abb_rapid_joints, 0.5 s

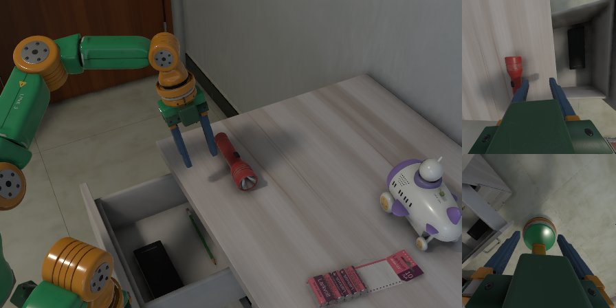R joints 100 -2 -73 79 -83 108 -96, 327 37 254, 0 0 -100, 0 -100 0, 80. L joints 27 116 -34 83 119 -76 -70, 284 476 241, 24 0 -97, -73 -66 -18, 44. Torso joints 571. Camera 560 -192 902, -22 70 -67, 95 30 0
T_ROB_R: MoveAbsJ [100.2,-2.1,-73.4,79.2,-82.8,107.6,-96.2], vmax, fine, tool0;
T_ROB_R: g_MoveTo 80.0;
T_ROB_L: MoveAbsJ [26.9,116.4,-33.9,83.0,118.8,-75.9,-70.2], vmax, fine, tool0;
T_ROB_L: g_MoveTo 43.7;
Set_torso [571.4];

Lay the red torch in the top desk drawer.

T_ROB_R: MoveAbsJ [100.2,-2.1,-73.3,79.1,-82.6,107.7,-96.2], vmax, fine, tool0;
T_ROB_L: MoveAbsJ [-8.0,111.0,-4.5,57.2,113.8,-76.9,-82.8], vmax, fine, tool0;
